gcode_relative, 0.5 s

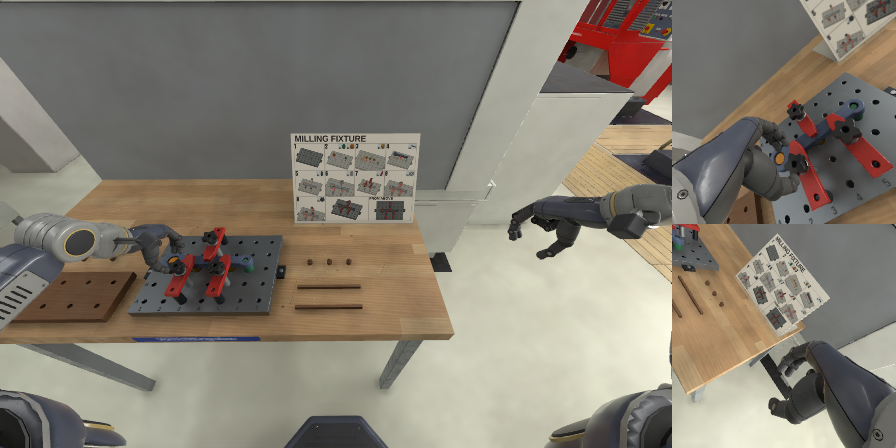R 433 -397 1093, 0 0 -100, 90 44 0, 41, tips 15 19 124, 24 74 125, 7 75 126, -10 40 66, -21 39 60. L 471 404 988, -1 0 -100, -100 2 1, 44, tips 15 -19 124, 24 -77 125, 6 -77 125, -10 -40 65, -21 -39 59. Base. Head 0 46. Camera 113 0 1480, 70 0 -72, 0 -100 0

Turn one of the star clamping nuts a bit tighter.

T1 G91 G1 X0.0 Y0.0 Z0.0 A0.0 B0.0 C0.0 S40.8
T2 G91 G1 X-1.5 Y-1.3 Z-18.6 A-0.3 B-0.2 C2.1 S51.1
T2 M100 (thumb) 0.0 4.8 0.5
T2 M100 (index) 0.0 -2.8 0.5
T2 M100 (middle) 0.0 -2.9 0.5
T2 M100 (little) -0.4 0.0 1.6
